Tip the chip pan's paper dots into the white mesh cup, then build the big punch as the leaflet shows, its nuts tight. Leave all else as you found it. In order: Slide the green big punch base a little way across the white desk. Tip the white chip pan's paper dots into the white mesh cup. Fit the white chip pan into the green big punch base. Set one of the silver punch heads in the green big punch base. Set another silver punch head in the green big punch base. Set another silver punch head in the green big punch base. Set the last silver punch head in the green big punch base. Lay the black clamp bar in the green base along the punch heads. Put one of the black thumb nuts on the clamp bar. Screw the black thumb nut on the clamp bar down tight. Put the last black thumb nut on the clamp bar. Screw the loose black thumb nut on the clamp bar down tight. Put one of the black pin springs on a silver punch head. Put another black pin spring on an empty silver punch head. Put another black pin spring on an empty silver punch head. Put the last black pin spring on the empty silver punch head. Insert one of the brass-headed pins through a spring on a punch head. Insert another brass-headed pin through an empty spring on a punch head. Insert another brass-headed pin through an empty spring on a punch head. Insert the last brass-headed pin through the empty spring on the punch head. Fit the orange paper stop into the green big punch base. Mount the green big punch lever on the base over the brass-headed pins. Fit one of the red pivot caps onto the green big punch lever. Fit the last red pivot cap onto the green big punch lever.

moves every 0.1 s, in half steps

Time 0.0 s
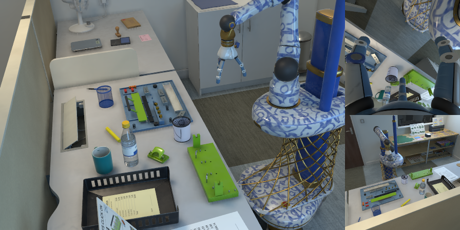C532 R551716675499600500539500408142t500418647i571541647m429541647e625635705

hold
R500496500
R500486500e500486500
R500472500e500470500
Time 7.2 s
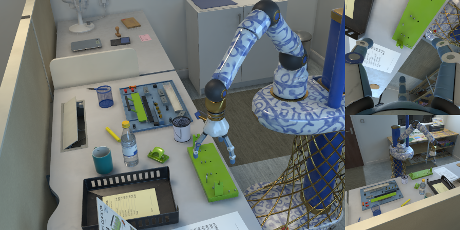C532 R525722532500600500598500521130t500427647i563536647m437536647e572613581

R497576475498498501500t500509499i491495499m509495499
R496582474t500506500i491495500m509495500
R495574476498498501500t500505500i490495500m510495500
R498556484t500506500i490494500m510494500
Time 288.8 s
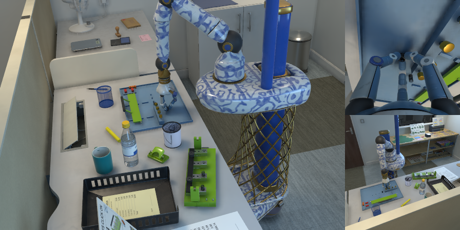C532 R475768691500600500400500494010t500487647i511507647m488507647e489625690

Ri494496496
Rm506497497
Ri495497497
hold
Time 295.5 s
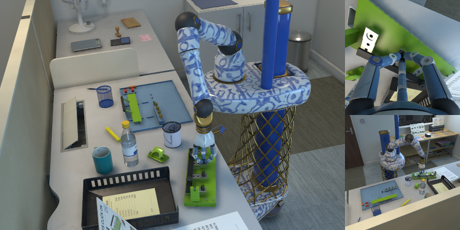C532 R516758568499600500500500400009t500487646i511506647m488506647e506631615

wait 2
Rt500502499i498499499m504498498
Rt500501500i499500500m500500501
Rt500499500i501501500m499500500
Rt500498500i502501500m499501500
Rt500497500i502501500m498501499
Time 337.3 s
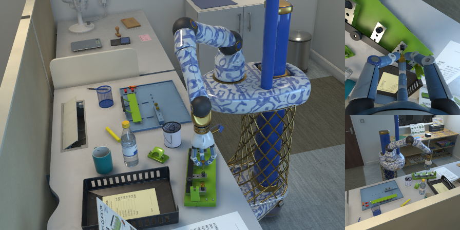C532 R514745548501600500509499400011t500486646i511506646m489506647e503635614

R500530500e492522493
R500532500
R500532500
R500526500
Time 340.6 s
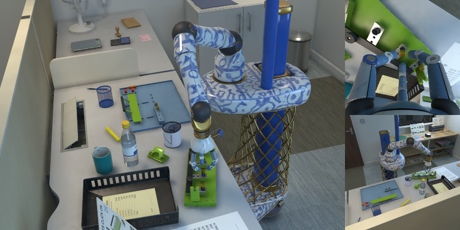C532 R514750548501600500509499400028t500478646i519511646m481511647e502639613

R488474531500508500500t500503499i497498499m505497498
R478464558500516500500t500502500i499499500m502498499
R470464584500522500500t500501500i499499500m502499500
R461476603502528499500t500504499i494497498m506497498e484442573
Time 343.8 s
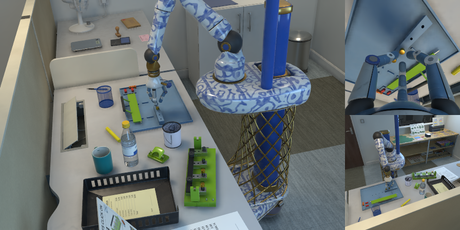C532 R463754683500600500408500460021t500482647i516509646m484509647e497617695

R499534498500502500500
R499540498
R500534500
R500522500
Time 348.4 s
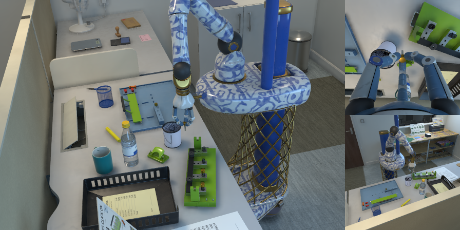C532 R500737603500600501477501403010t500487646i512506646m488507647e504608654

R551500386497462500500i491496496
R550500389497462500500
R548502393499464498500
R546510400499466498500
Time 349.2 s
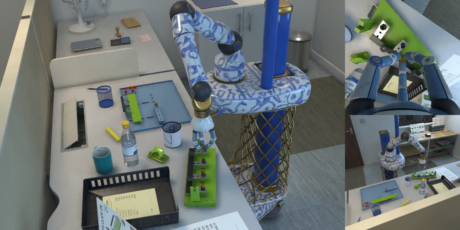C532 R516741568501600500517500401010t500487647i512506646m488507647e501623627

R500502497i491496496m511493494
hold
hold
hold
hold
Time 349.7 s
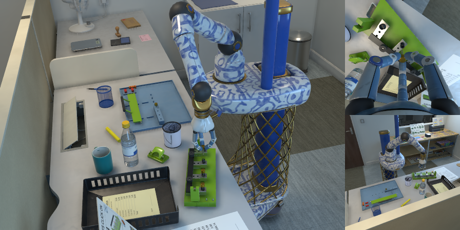C532 R516741568501600500518500402010t500487646i512507646m488507647e501624627

R501504502498502497500
R502508503496502495500
R501508502
hold
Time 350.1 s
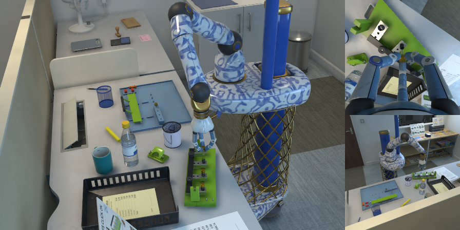C532 R516742568503600498517498401010t500487646i512507646m488507647e500625628

hold
hold
hold
R501510502497498502500
R503522500
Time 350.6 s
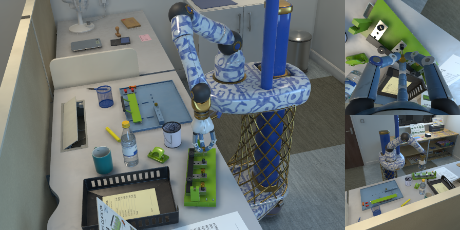C532 R516744568502600497517497402010t500487646i512507646m488507647e500625627

R503528500497500502500
R500530500
R501532502i490495494m512492493
R501532502t500507497i490496495m511493494
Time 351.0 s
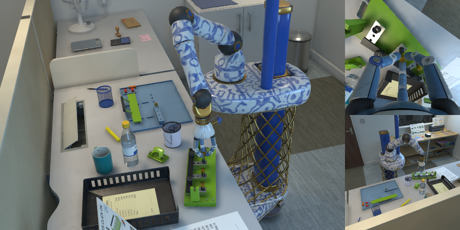C532 R516751568501600496517496402010t500487646i511507646m488507647e500627624

R500526500
R499516498
hold
R498506501t500508496i490495495m513492493
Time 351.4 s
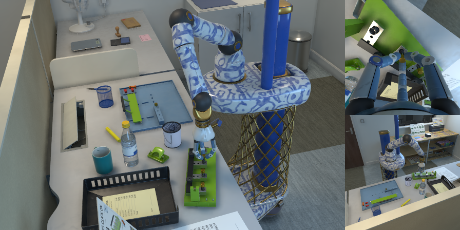C532 R516753568501600496517496402010t500487647i511507646m488507647e500629622

Rt499510496i488495494m514491492
Rt499511495i487494493m515491491
hold
hold
R500492500
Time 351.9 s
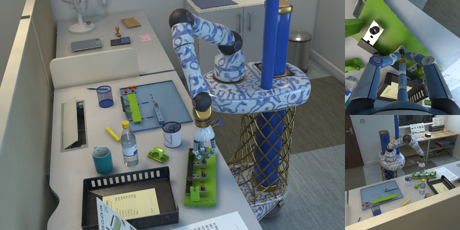C532 R516753568501600496517496402010t500487647i511507646m488507647e500629622

R500478500
R500464500t499509496i489495495m513492493
R501458502t499507497i491496496m511493494
R501460502t499507497
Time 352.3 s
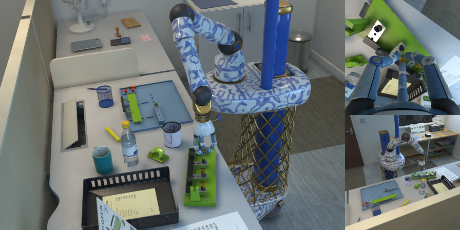C532 R516746568501600496517496402010t500487647i511507646m488507647e501625625

R500468500i491496495
R500480500
hold
hold
hold
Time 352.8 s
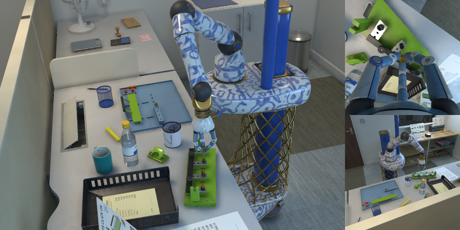C532 R516742568501600496517496402010t500487647i511507646m488507647e502623628

hold
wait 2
R500510500
R500522500503498500500
R498528501
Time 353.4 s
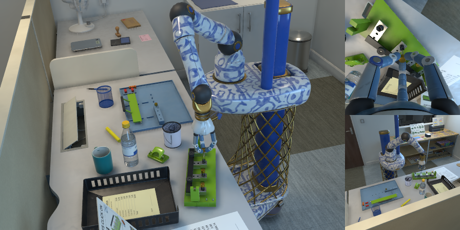C532 R516745568501600497518497402010t500487647i511507646m488507647e501624626

R500530500e492520486
R501532502e494522485
R498532501e497520485
R500526500e498514487
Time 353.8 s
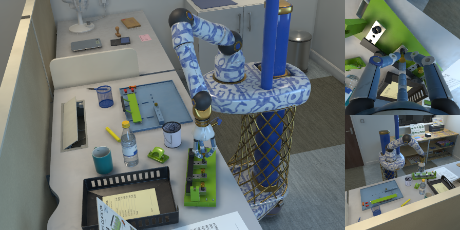C532 R516752568501600498518497402010t500487647i511507646m488507647e500629623

R500516500t499508496m512494493e500510490
R500508500e501504494
R500502500e500502497
hold
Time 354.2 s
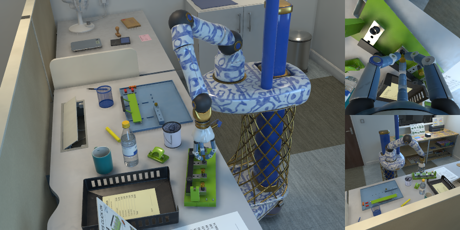C532 R516754568501600498518497402010t500487647i512507646m488507647e500630622

hold
hold
R500506500
R500510500t499505498i494497497m509495496
R500508500t500502499i498499499m503498499
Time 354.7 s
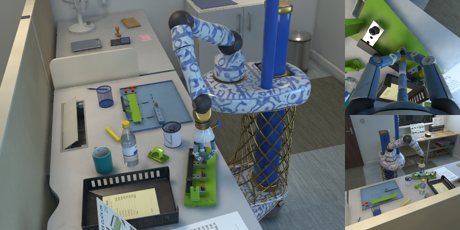C532 R516755568501600497518497402011t500487647i512507646m488507647e500631621

Rt500499500i501500500m499500500
Rt500499500i501501500m499501500
Rt500498500i501501500m499501500
Rt500498500i502501500m498501500
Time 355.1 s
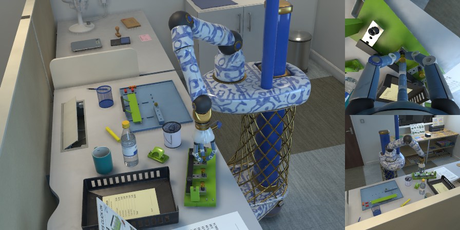C532 R516755568501600497518497402014t500485647i513508646m486508647e500631621

Rt500494500i505503500m495502500
Rt500493500i506503500m495503499
Ri504502500
Ri502501500
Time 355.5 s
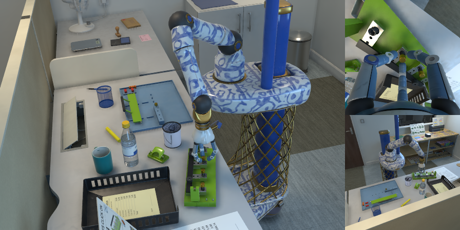C532 R516755568501600497518497402026t500478647i518510646m482511647e500631621

hold
R500494500
R500486500
R500476500
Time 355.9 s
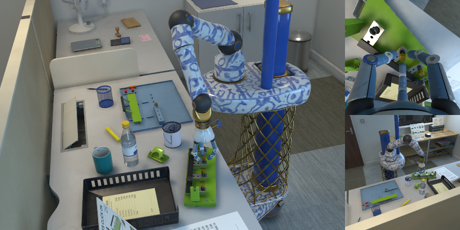C532 R516753568501600497518497402028t500478647i519511646m481511646e500630621

R500470500
R500480500
hold
R500498500
hold
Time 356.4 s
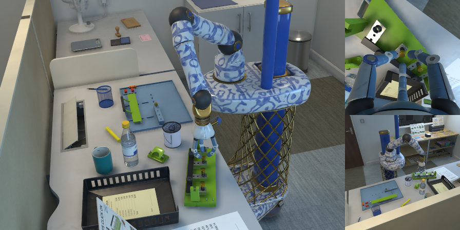C532 R516750568501600497518497402028t500478647i519511646m481511646e500628623

hold
hold
R495488511500504500500t500503499i498499499m502498499
R487476527500510500500t500506497i494496497m506496497
R477468554500520500500t500501500i500500501m500499500
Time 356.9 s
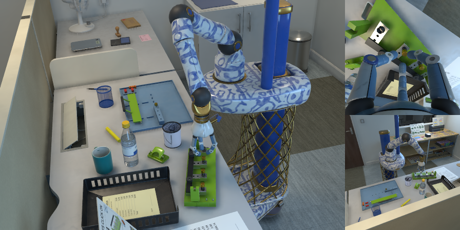C532 R515748571501600497515497401023t500480646i517510645m483510645e500625626

R467466576500526500500t500502499i497499499m503498499
R458476595503532500500t500505498i493496497m507496497e500454572
R455490605503536500500t500500501i500500501m499501501e499462570
R451498610502540499500t500499501i500500501m499501501
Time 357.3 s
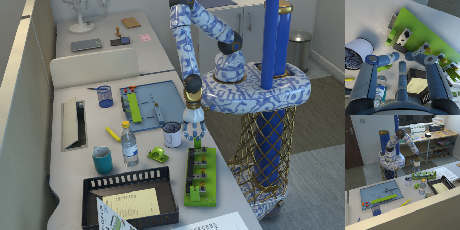C532 R507743590500600497492497400014t500484645i512507644m487507644e501615640

R451498610502540499500t500503499i496498499m503498499
R451500610502538499500t500499501i502501501m498501502
R453500609503538500500
R453500609503538500500
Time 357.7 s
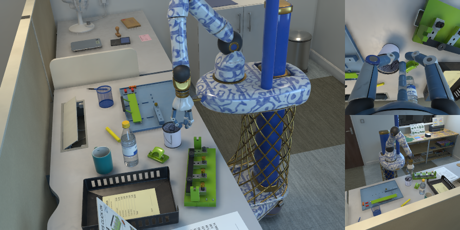C532 R496743613499600498464498407018t500482646i514508646m485509646e503609654

R451500610502540499500
R453500609502538499500
R451498610503538500500
R453498609503538500500e502498570
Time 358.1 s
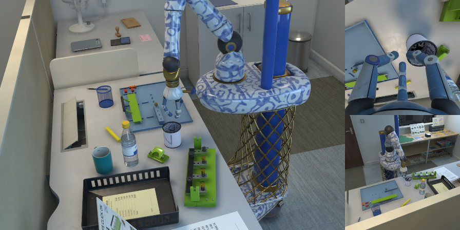C532 R485743637499600498439498421021t500481647i516509646m484509647e504606668

R453500609502538499500
R451500610502538499500
R451500610503540500500
R452500607503540500500
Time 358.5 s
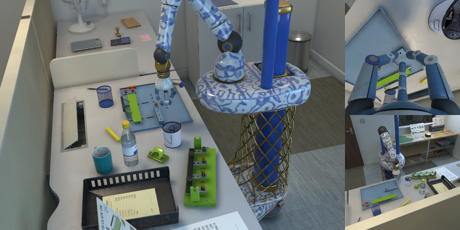C532 R475743660500600499419500442021t500481647i516509646m484509647e504607684

R450500608501538502500
R452506604500536500500
R458514595502534499500
R465530578503528500500
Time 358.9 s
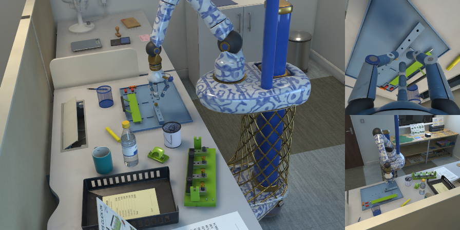C532 R465744682501600499406500466021t500481647i516509646m483509647e504611697

R474542559501520502500
R483538537501514502500e478532524
R489526523501508502500
R494514509
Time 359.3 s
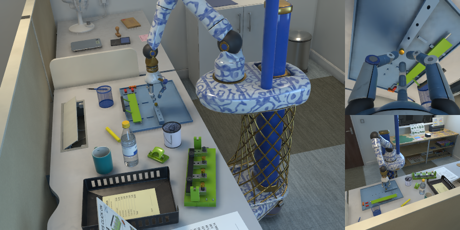C532 R461752692500600499403500477021t500481647i516509646m483509647e500618702

hold
hold
R502498499
hold
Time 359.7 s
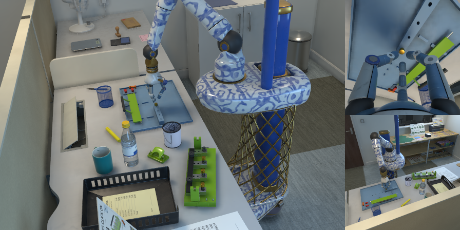C532 R461752692500600500403500477021t500481647i516509646m483509647e499619702

hold
hold
R500510500
R501524502
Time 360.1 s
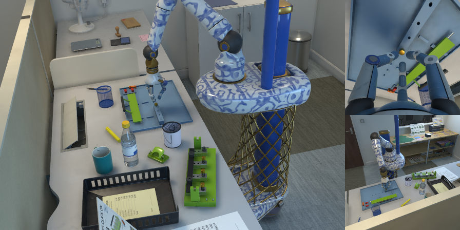C532 R461754692500600500403500477021t500481647i516509646m483509647e499619702

R500536503502502499500
R500540500
R500534500
R500520500
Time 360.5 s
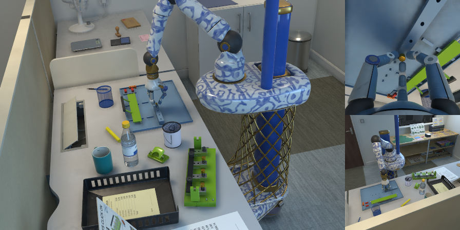C532 R461761692501600500403501477021t500481647i516509646m483509647e494624701

R500508500
hold
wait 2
R500500500t500505500i496498501m505497500
hold
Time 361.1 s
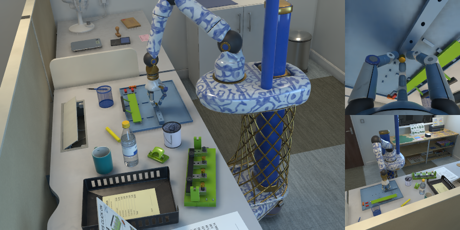C532 R461762692500600500403500477019t500482647i515509647m484509647e493625701

Rt500506500i495497500m505497500
Rt500506499i494497499m506497499
Rt500503499i496497498m505497498
Rt500506496i491494494m510494494
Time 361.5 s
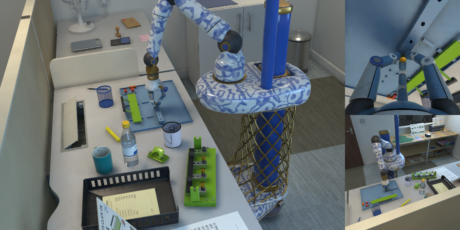C532 R461762692500600500403500477012t500487647i512507648m487507648e493625701

Rt500510494i486491491m514491491
Rt500511494i485492491m515492491
hold
hold
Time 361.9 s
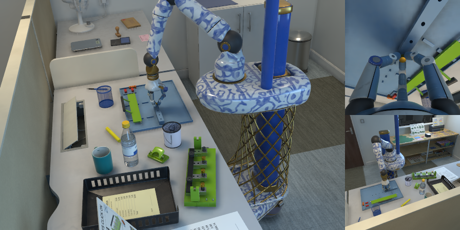C532 R461762692500600500403500477010t500487646i512506647m488507647e493625701

R500494500
R500486500i486493492
R500470500
R500458500
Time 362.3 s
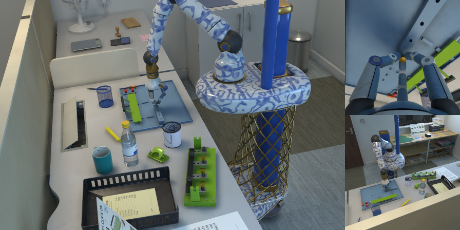C532 R461759692500600500403500477010t500487646i512506647m488507647e495623701

R500458500
R502468499
R500482500
hold
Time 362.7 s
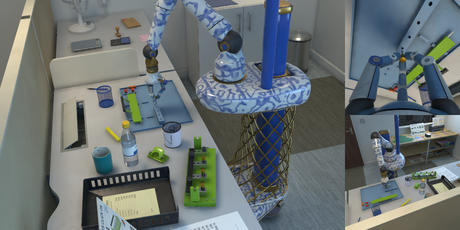C532 R461752692500600500403500477010t500487646i512506647m488507647e499618701

hold
hold
R500482500
R502460499
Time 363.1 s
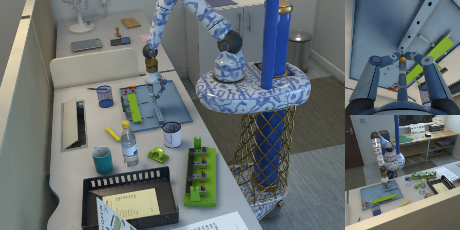C532 R461751692500600500403500477010t500487646i512506647m488507647e500617701

R507440490500496500500
R514432472500492500500
R530448443499486498500
R545472415499480498500m514491491
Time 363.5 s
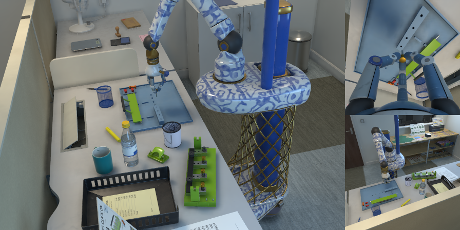C532 R464738686500600500404500472010t500487646i512506647m488507647e509608697

R552490398499476498500e510476453
R556498390499474498500e504482448
R552500385497472500500e498488442
R545500385497472500500e492492441
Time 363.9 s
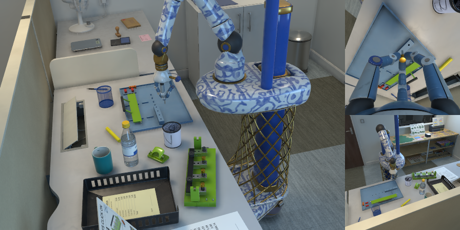C532 R476737663500600500411500454010t500487646i512506647m488506647e510604685

R542500385499474498500e489496441
R541500383499474498500e487500438
R541500383499474498500e487504438
R544500381499472498500e488508437
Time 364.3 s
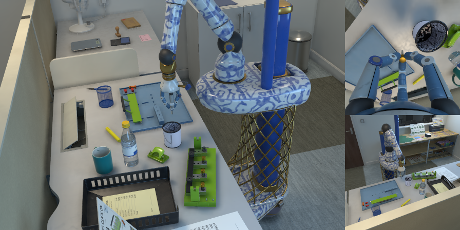C532 R485737638500600500422500438010t500487646i512506647m488506647e508603671

R547500384497472500500e488510437
R550500385497472500500e490512435
R552500388497474500500
R555500393499474498500
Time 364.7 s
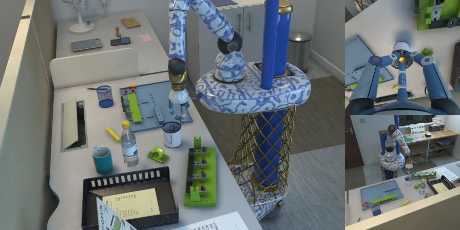C532 R495737614501600500436500423010t500487646i512506647m488506647e506606656

R567500402499474498500
R577502409497474500500
R575504423497476500500
R567510436499480498500
